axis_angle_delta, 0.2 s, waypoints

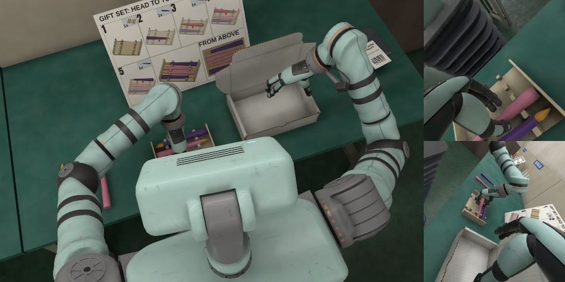R 407 -292 199, 0 0 -100, 35 94 0, 81, tips 13 -10 103, 18 89 104, 3 89 105. L 435 21 35, 26 2 -97, 96 9 26, 24, tips 13 -19 105, 18 -56 106, 4 -56 105. Base. Camera -60 24 1065, 42 -9 -90, -32 -95 -5

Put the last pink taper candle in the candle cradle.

right position: 0.0 0.0 0.0; index: 0.0 0.0 0.0
left position: -0.2 1.6 2.3; rotation: -0.16 0.23 0.96 5.7; gripper: 2.2; thumb: 0.0 -0.3 0.0; index: 0.0 0.0 0.0; middle: 0.0 0.0 0.0
base: 0.0 0.0 0.0
